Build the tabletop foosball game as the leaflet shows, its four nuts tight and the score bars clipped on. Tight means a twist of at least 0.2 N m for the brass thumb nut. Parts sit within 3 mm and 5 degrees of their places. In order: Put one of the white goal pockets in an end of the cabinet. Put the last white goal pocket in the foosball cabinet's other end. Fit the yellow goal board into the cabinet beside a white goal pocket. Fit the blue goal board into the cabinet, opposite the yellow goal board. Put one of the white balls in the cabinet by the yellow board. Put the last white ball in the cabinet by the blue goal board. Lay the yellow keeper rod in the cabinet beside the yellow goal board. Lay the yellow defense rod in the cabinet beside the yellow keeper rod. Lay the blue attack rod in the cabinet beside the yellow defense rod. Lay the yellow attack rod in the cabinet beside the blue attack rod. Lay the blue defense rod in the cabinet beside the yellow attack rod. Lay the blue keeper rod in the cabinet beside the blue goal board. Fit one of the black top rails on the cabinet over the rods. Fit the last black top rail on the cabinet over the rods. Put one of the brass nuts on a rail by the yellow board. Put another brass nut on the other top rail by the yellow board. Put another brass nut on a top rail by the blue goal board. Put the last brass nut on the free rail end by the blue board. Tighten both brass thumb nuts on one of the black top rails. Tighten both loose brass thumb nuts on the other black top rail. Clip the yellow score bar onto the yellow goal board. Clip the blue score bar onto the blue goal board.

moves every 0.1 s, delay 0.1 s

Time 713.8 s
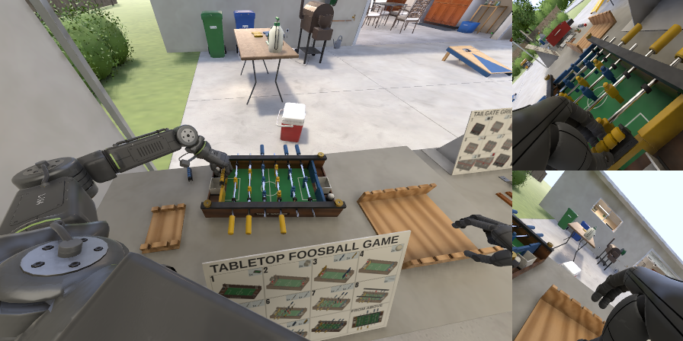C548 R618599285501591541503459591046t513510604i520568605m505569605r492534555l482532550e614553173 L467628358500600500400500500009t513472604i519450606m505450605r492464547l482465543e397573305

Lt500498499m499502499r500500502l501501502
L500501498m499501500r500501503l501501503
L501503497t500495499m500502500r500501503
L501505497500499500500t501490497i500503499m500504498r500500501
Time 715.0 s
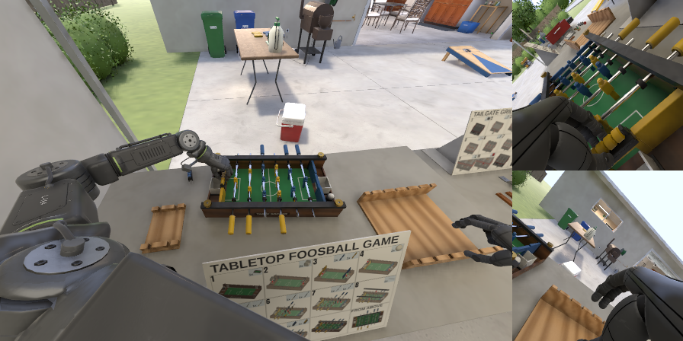C548 R618599285501591541503459591046t513510604i520568605m505569605r492534555l482532550e614553173 L468632358500600500400500499010t513473604i520450605m506451605r492464547l482465543e397574305

Lt501496499l501501502
Lr500501502
Lt501496499r500501502l500501502
hold
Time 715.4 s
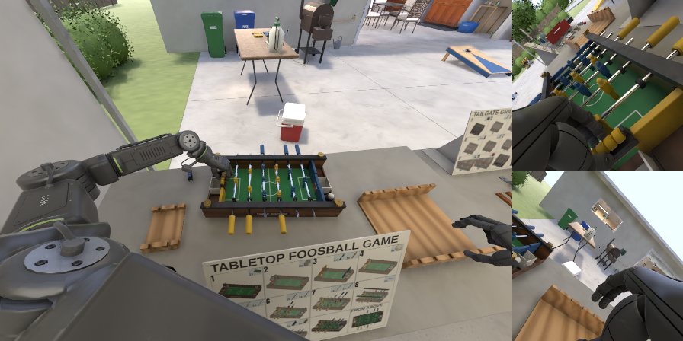C548 R618599285501591541503459591046t513510604i520568605m505569605r492534555l482532550e614553174 L467632358500600500400500499010t513474605i520451605m506451604r492465550l482466545e397574305

Lt501495499l500500501
Lt501494499
hold
Lt500496499
Lt500499500m500501500
L500500499t500501500i500499500m500499500
Lt500502500i500498500m500498500
L499498499t500502500i500497500m500497500
L499494499t500503500i500496500m500497500
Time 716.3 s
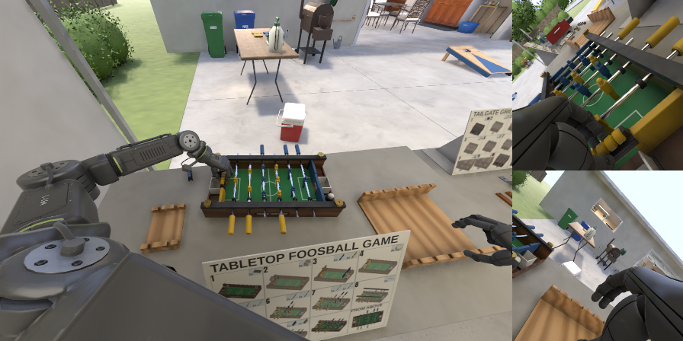C548 R618599285501591541503459591046t513510604i520568605m505569605r492534555l482532550e614553174 L468632358500600500400500499012t513475605i520450605m506450604r492466551l482466546e397574305

L499488500t500507499i500492500m500493500r500500501l500500501
L498478500t500510499i500488500m500489500r500500502
L493468501500499500500t500507500m500490501r500501502l500500501
L477459508499496500500r500501502l500500501
